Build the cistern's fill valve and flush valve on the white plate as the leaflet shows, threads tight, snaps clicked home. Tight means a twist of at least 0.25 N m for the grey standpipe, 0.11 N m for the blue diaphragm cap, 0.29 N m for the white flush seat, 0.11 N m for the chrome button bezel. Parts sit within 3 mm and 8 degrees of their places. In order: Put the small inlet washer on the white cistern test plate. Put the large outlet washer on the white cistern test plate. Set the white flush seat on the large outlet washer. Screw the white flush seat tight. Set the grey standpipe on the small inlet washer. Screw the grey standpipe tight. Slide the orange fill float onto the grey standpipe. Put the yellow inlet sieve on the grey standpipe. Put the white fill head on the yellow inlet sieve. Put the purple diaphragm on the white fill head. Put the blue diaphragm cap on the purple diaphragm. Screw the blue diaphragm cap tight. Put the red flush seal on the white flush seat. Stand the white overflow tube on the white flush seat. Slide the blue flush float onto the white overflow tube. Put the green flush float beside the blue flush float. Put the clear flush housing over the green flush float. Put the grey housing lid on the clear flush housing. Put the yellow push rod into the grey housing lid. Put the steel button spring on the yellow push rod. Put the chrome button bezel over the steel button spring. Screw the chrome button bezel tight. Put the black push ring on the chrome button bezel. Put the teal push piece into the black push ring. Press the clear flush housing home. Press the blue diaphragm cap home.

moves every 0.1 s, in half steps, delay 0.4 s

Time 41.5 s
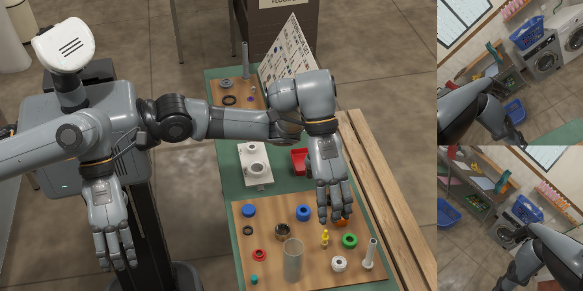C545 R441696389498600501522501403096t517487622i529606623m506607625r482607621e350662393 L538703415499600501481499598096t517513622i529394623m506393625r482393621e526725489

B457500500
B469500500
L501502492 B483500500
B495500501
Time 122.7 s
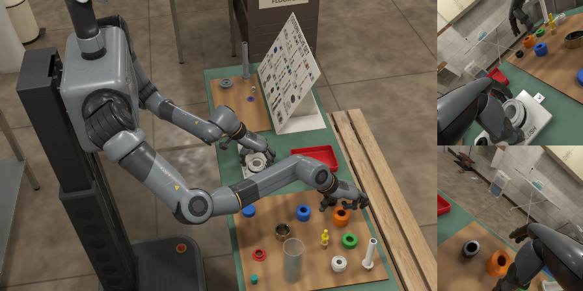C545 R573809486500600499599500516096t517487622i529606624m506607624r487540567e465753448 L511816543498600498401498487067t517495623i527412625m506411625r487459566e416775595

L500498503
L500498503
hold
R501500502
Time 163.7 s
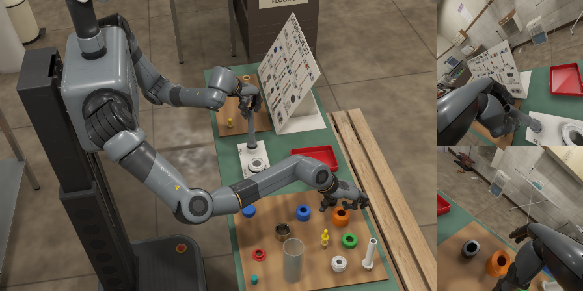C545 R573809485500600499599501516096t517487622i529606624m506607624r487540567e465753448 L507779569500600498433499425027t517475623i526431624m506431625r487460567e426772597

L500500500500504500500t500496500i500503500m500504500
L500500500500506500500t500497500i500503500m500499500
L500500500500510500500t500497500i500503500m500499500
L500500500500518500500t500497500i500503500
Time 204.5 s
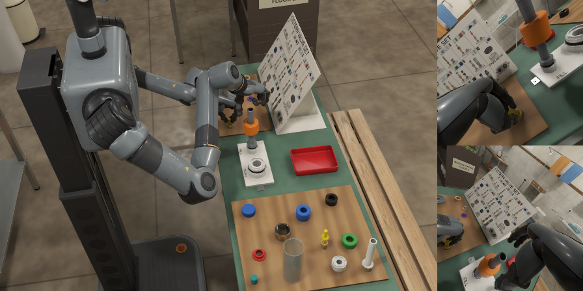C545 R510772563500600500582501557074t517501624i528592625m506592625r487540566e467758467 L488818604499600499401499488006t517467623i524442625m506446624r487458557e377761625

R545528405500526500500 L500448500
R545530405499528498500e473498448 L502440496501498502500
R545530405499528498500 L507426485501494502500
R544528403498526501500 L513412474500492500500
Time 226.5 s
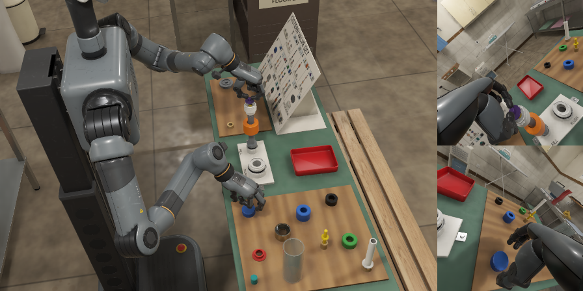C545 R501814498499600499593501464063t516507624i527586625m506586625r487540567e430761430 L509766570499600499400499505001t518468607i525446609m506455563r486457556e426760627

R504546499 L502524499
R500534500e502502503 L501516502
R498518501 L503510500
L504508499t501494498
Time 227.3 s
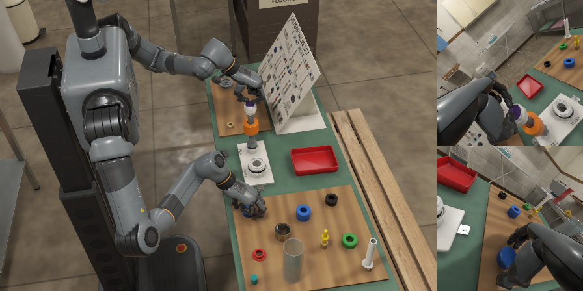C545 R501823498499600499593501464063t516507624i527586625m506586625r487540567e430762432 L510771570500600499400500505001t518468607i525446608m506455563r486457556e424760627

L493506500
R500500500 L493506497
R501500502 L498506497
L501506494
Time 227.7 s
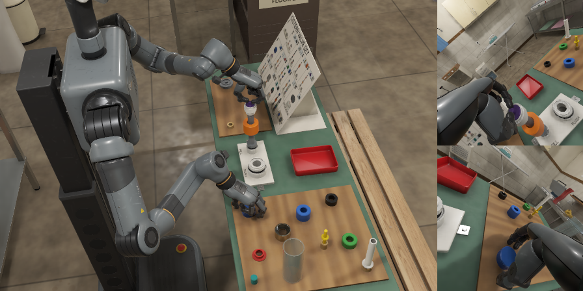C545 R501824498499600499593501464063t516507624i527586625m506586625r487540567e430762431 L509771570500600499400500505001t518468607i525446608m506455563r486457556e423761627

L500506497
R499500498 L500506500
hold
hold
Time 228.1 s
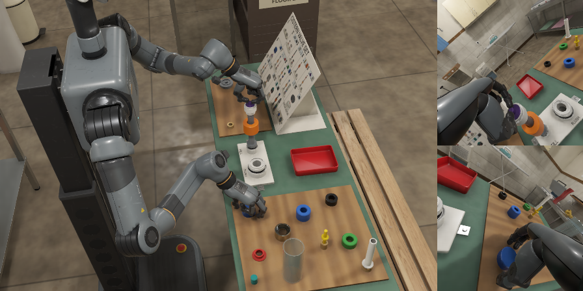C545 R502824498499600499593501464063t516507624i527586625m506586625r487540567e430762432 L509771570500600499400500505001t517467607i525445608m506455563r486457556e423761627

hold
Rt500502500i500499500m500497500 Lt501496499i500505498
R502500499t500504500i500496500m500495500 Lt500499500i500502499
Rm500495500 Lt500501500i500499500
Rt500504500i500496500m500495500 Lt500502500
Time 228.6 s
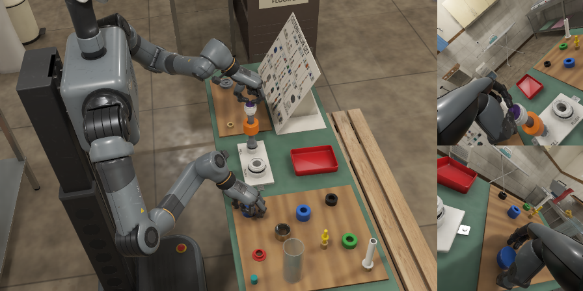C545 R501824498499600499593501464062t516507624i527586625m506586625r487540567e430762432 L509771570500600499400500505001t517467607i525445608m506455563r486457556e423761627

Rt500504500i500496500m500495500 Lt500502500i500497500
Rt500504500i500495500m500495500 Lt500503500i500497500
Rt500504500i500495500m500495500 Lt501506500i501492500m500500502r500501502
Rt500504500i500495500m500495500 Lt500506501i501491501m500501505r500501505
Rt500504500i499494500m500495500 L500500503t500503501m500500506r500501505
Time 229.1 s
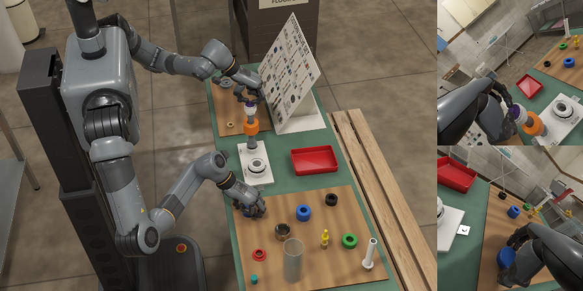C545 R501824498499600499593501464053t517511624i527582625m506580625r487540567e430762431 L509771570500600499400500505003t517469607i525444608m506455563r486457556e423761627

Rt500504500i499494500m500495500 Lt499499501m500500506r500501505
Rt500504500i499494500m500495500 Lt500498500m500500506r500501505
Rt500499500i500499500m500495500 Lm500501505r500501505
Rt501505499i500497499m500498499
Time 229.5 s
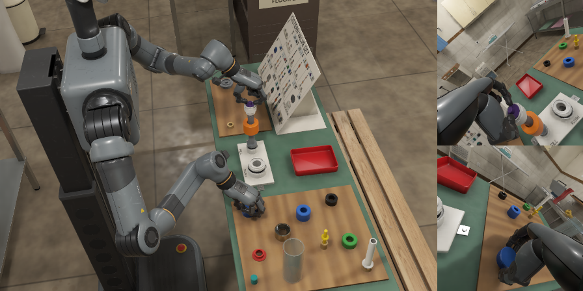C545 R502824498499600499593501464044t517515624i526577625m506575625r487540567e430762431 L509772570500600499400500505011t518474607i525437608m506455565r487458558e423761627

Rt501514498i500494498m500496498r500500497 Lm500500502
Rt501520496i499491498m500494497 Lr500500501
Rt501515497i499493498m500495498r500500497
Rt501515497i499491498m500493498r500500497 L500496497
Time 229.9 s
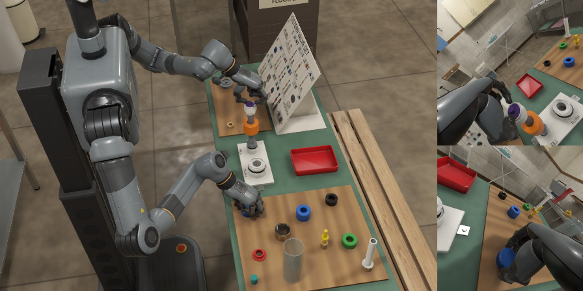C545 R502823498499600499593501464038t516516624i526572625m506570625r487540567e430762431 L509772571500600499400500505012t517473608i526434609m506456573r487459564e423761627

Rr500500497 L500480497e514492502
Rt502515498r500500497 L498462501
Rr500500497 L495462521500492500500
Rt502516497 L491478546498482501500
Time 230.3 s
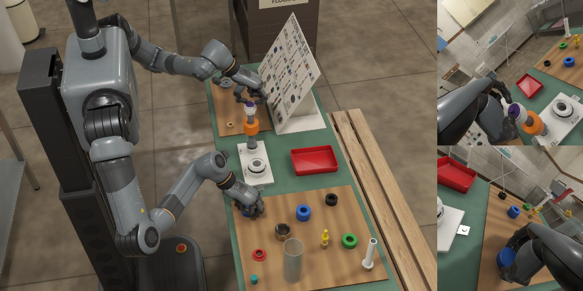C545 R502824498499600499593501464036t516519623i526572625m506570624r487540564e430762431 L509772571500600499400500505012t517473608i526434609m506456575r487460566e423761627

Rt501517497r500501497 L482508571498474501500
Ri499490499m500492498 L476532588500470500500
Ri499490498 L477546592503468500500
Rt502518496r500501499 L478552591501468502500
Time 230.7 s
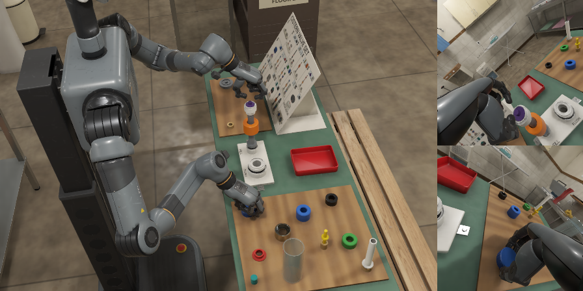C545 R502824498499600499593501464036t517518624i526572624m506570624r487540560e430762431 L509765573500600499400500501012t517473608i526434609m506456575r487460567e424759629

L478552591500468500500
Rt502519496i499490498r500501499 L477550592500466500500
Ri499489498m500491497 L477548592503466500500e439494506
Rt502519496 L477550589503466500500e448494502
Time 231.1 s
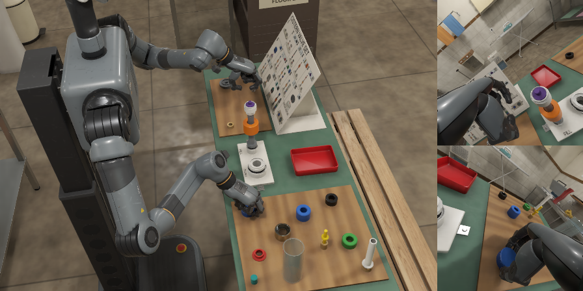C545 R501823498499600499593501464035t516519623i526571625m506570625r487541557e430762431 L504772592500600499402500479012t517473608i526434609m506456575r487460567e408760632

Rt502520496 L477552589500466500500e452496497
L477552592500468500500
L475550593503468500500
L475548593503466500500
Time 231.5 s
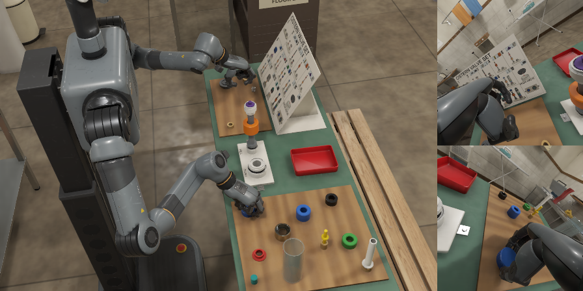C545 R501824498499600499593501464035t516519623i526572625m506570625r486542556e430762431 L499783612500600499410499456012t517473608i526434609m506456575r487459567e394759633

L477548592500466500500
L479548593500466500500
L479550593502468499500e492500496
L477550589502468499500
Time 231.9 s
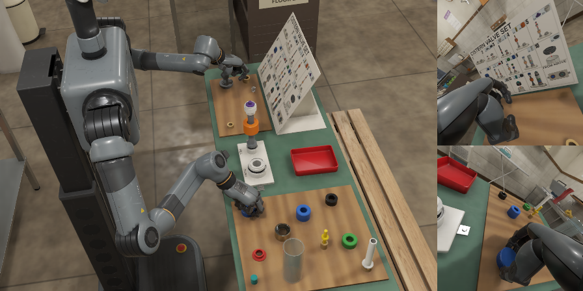C545 R502824498499600499593501464035t516519623i526572625m506570625r486542556e430762431 L494793629500600499422499438012t517473608i526434609m506456575r487459567e387759632

L478548587501468502500
L482542579501472502500
L486532561502478499500
L489522540502484499500
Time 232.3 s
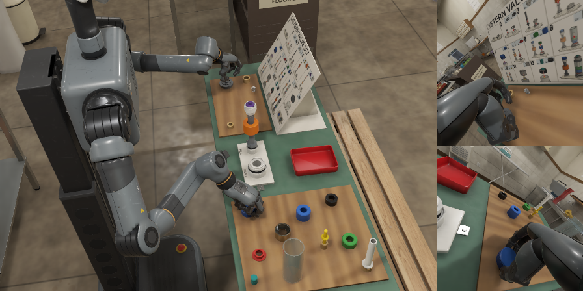C545 R502824498499600499593501464035t516519623i526572625m506570625r486542556e430762431 L488805652500600499442499418012t517473608i526434609m506456575r487459567e383759630

L494512519
hold
hold
hold
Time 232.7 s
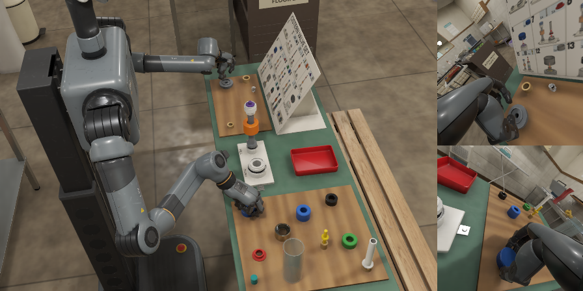C545 R502824498499600499593501464035t516519623i526572625m506570625r486542556e430762431 L485813667500600499459499409012t517473608i526434609m506456575r487459567e385761629

hold
Lt500503504i500496506m500500504
Lt499513512i501484514m500495522
Lt499528515i502469515m500471543
Lt500535510i503469508m500446543
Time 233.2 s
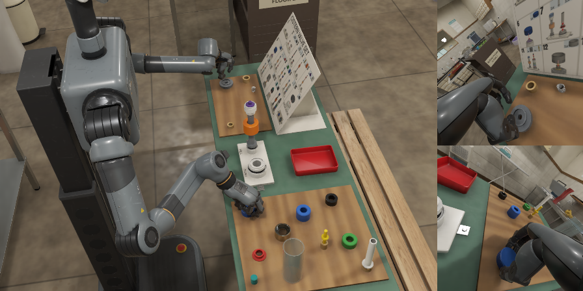C545 R502824498499600499593501464035t516519623i526572625m506570625r486542556e430762431 L484814668500600499460499408012t517473608i526434609m506456575r487459567e385761629

Li502477500m500448527
Lm500462508
Lt500505499m500482500
hold
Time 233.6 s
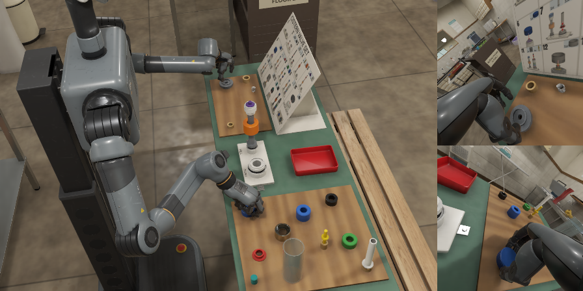C545 R501824498499600499593501464035t516519623i526572625m506570625r486542556e430762431 L484814668500600499460499408064t516498623i528404625m506432617r487459567e385761629

hold
R500482500500496500500
R500464503500490500500
R501448504500472500500
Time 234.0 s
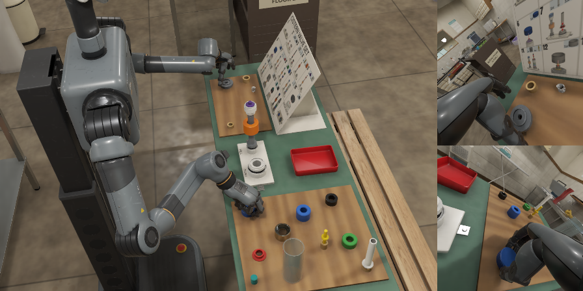C545 R502824498499600499593501464035t516519623i526572625m506570625r486542556e430762431 L484814668500600499460499408096t517512622i529394623m506394625r487459567e385761629

R501436509500450500500
R501426522500434500500e529434443
R503422535500426500500e540428450
R505426545500422500500e547430462
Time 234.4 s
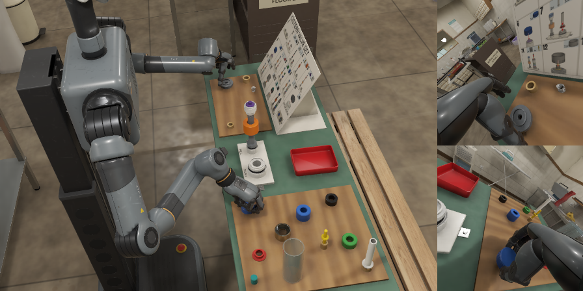C545 R501819498499600499595501469035t516519623i526572625m506570625r486542556e430761430 L484814668500600499460499408096t517513622i529394623m506393624r487459567e385761629

R506430554501422502500
R506432561501422502500
R507436566500422500500
R508442570500422500500
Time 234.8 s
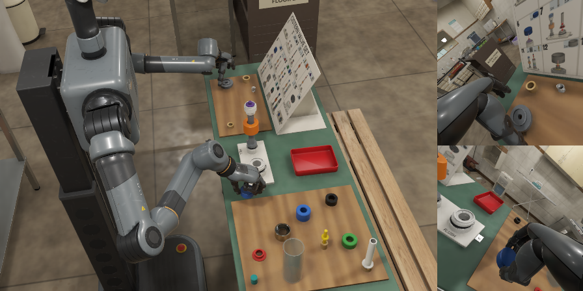C545 R502803504500600498598500518035t516519623i526572625m506570625r486542556e435748420 L484814668500600499460499408096t517513622i529394623m506393624r487459567e385761629

R506448571501422502500
R507450573503422500500
R507450576503422500500
R507450580501422502500
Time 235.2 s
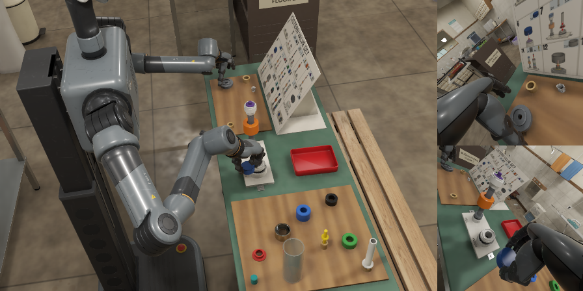C545 R503788519501600498567501574035t516519623i526572625m506570625r486542556e452733418 L484814668500600499460499408096t517513622i529394623m506393624r487459567e385761629

R509450582501422502500
R507450580500422500500
R509450579500422500500
R506450579500422500500
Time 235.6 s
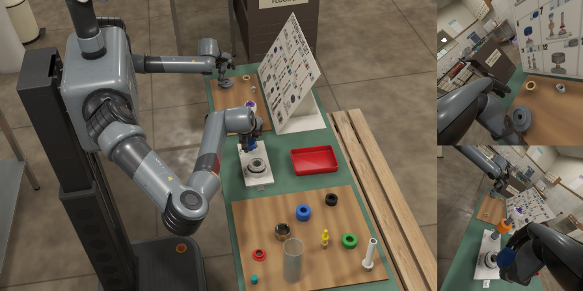C545 R504777535502600499515501599035t516519623i526572625m506570625r486542556e470724427 L484814668500600499460499408096t517513622i529394623m506393624r487459567e385761629

R505452577500422500500
R507456576500426500500
R507464573500430500500
R505482555500444500500
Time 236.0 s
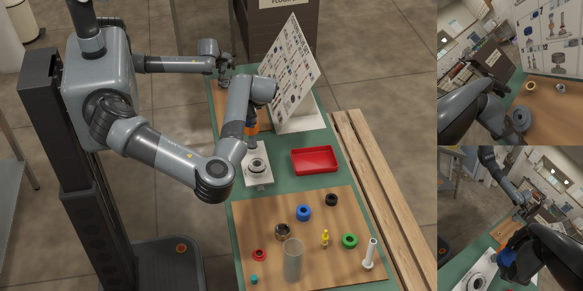C545 R506767552502600500458501591035t516519623i526571625m506570625r486542556e485720448 L484814668500600499460499408096t517513622i529394623m506393624r487459567e385761629

R501500536500460500500
R500506514502478499500
hold
hold
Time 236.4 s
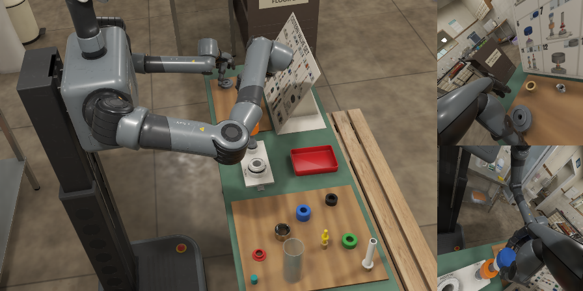C545 R507760566502600501422501562035t516519623i526571625m506570625r486542556e491718469 L484814669500600499460499408096t517513622i529394623m506393624r487459567e385761629

hold
hold
hold
R501500502
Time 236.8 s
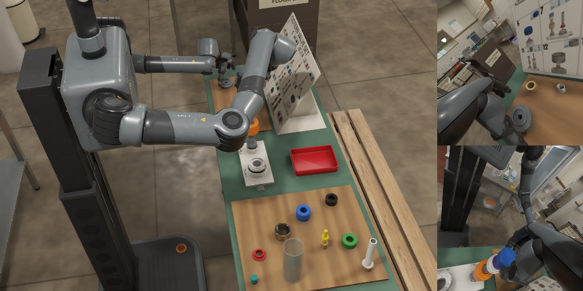C545 R507760569502600502414500550035t516519623i526571625m506570625r486542556e492717479 L484814668500600499460499408096t517513622i529394623m506393624r487459567e385761629

hold
hold
R500500500
hold
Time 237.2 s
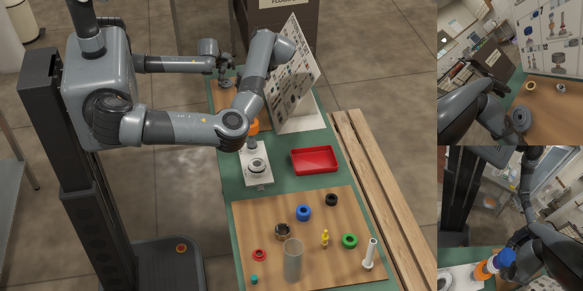C545 R507761569502600502414501551035t516519623i526571625m506570625r486542556e492717479 L484814669500600499460499408096t517513622i529394623m506393624r487459567e385761629

hold
R497510500498500501500 L498500501
R495518496497500502500t503520496m500490496 L500498500
R495520496
R499516498
R499514498
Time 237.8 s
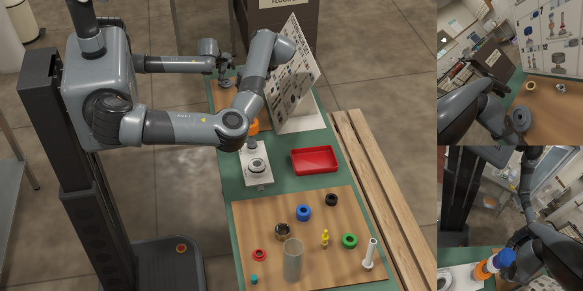C545 R507761569502600502414501551035t516519623i526571625m506570625r486542556e492717479 L484814668500600499460499408096t517513622i529394623m506393624r487459567e385761629

R499514498
R500514500
R500512500
R500506500
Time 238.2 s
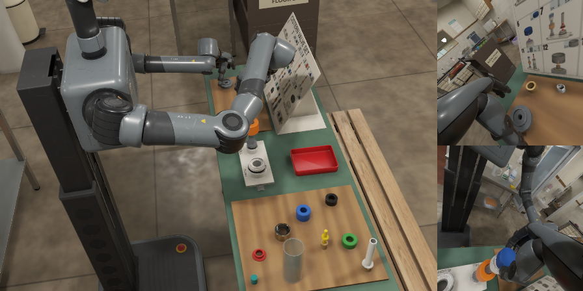C545 R507764568501600501414500551035t517519623i526571625m506569624r486542556e492718479 L484814669500600499460499408096t517513622i529394623m506393624r487459567e385761629

hold
L499500498
hold
hold
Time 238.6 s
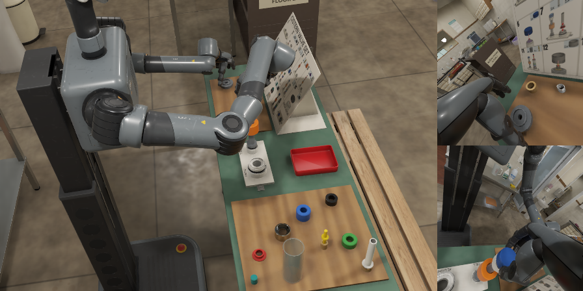C545 R507767568501600501414500551035t517519623i526571625m506570624r486542556e491720479 L484814669500600499460499408096t517513622i529394623m506393624r487459567e385761629

hold
hold
R500500497
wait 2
R500500497499516498500t501525494i499486496m500489496
R500500497499536498500t501526493m500488496e501500463
R502500496499566498500
R502500496499592498500
R502500496502602499500
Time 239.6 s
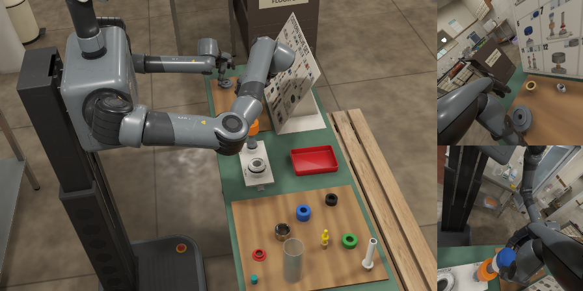C545 R507767568501600501415500552035t517519623i526571625m506569624r486542556e491720478 L484814669500600499460499408096t517513622i529394623m506393624r487459567e385761629

R502500496502604499500
R500500497500602500500e480528451
R500500497499602498500
R500500497499604498500e482546495
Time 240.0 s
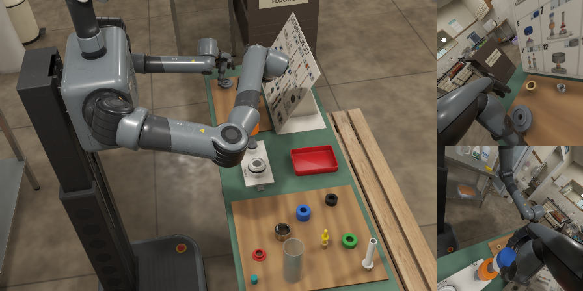C545 R507767569501600499453502588035t516519623i526571625m506570624r486542556e490721463 L484814669500600499460499408096t517513622i529394623m506393624r487459567e385761629

R500500497499608498500
R499500496499610498500
R499500496499608498500
R500500497497608500500t504525494i499485497e505516577
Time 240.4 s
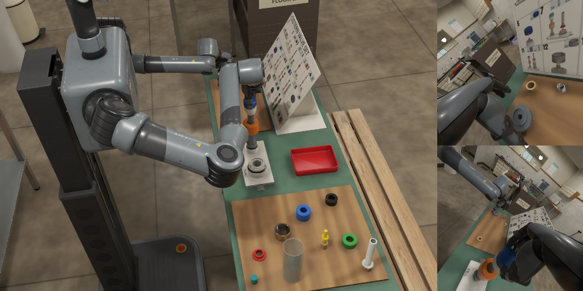C545 R507767569500600498517501599035t516520623i526572625m506570624r486542556e487726456 L484814668500600499460499408096t517513622i529394623m506393624r487459567e385761629

R500498497497606500500
R499498498497572500500
R499498498497530500500 L500500500
R499498498
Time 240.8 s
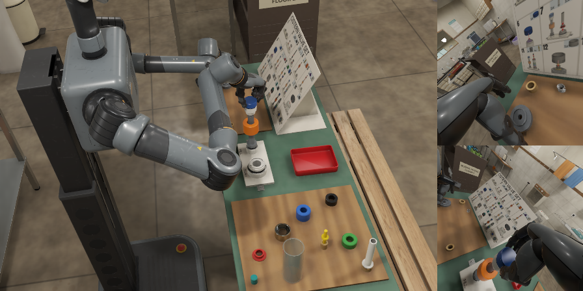C545 R508767568499600499582501557035t516520623i526572625m506570624r486542556e484735464 L484814669500600499460499408096t517513622i529394623m506393624r487459567e385761629

L499498498
R497498500500498500500t502522495i499487497m500489496
R497498500500496500500t500509499i500494499m500495499
R497500500500492500500t500499500i500501500m500501500
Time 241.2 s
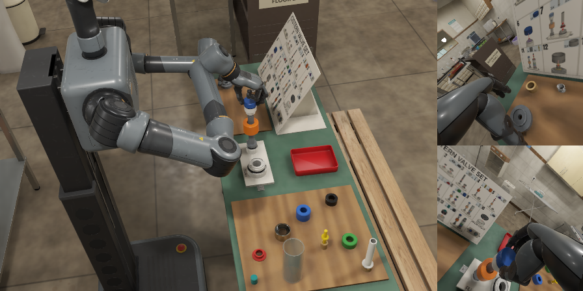C545 R508767568499600498600501508035t517519623i526572625m506570624r486542556e484737477 L484814669500600499460499408096t517513622i529394623m506393624r487459567e385761629

R497500500500482500500t500499500
R497500500500468500500t500499500i500502500m500502500e505486469
R500500500500444500500t500498500i500502500m500502500
R500500500501418502500t500496500i500504500m500504500r500500501
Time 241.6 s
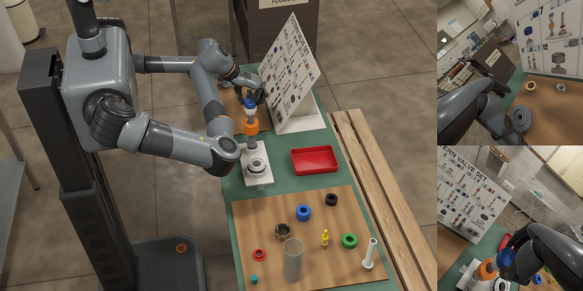C545 R508767568499600498600501509035t517519623i526572625m506570624r486542556e485737477 L484814669500600499460499408096t517513622i529394623m506393624r487459567e385761629

R500500500501406502500t500493500i501507500m500510500r500499505
R500500500501404502500t500496500
R500498500501404502500m500505500r500499505e506460452
R502498499501402502500r500499505
